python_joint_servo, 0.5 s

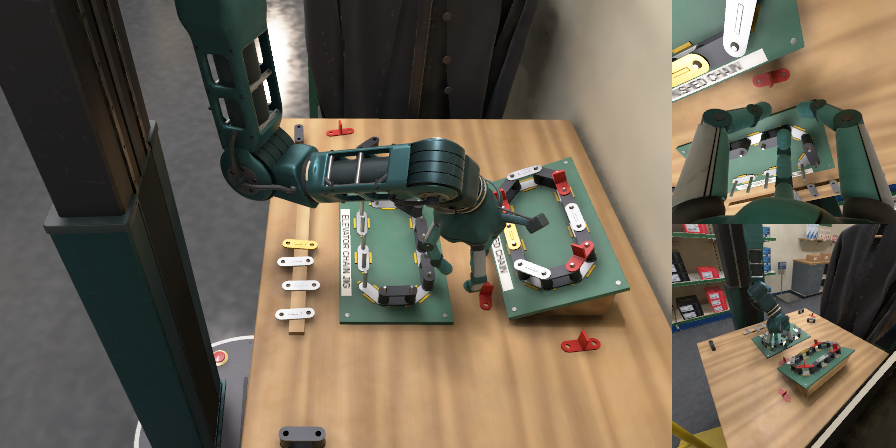R joints 29 -1 115 36 -89 121, 405 -101 68, 9 -4 -100, -80 -59 -5, 35, tips 0 -26 152, 23 13 152, -22 13 152. Torso joints 776. Base. Camera 177 -681 752, 4 71 -70, 100 -5 1
arm.servo_j([0.498, -0.020, 2.015, 0.631, -1.556, 2.115])
arm.gripper.move(0.035)
arm.move_thumb(0.000, -0.026, 0.152)
arm.move_index(0.023, 0.013, 0.152)
arm.move_middle(-0.022, 0.013, 0.152)
torso.move(0.776)
base.move(0.000, 0.000, 0.000)

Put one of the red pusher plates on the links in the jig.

arm.servo_j([0.471, 0.071, 1.889, 0.713, -1.615, 1.928])
arm.move_thumb(0.000, -0.025, 0.152)
arm.move_index(0.022, 0.013, 0.152)
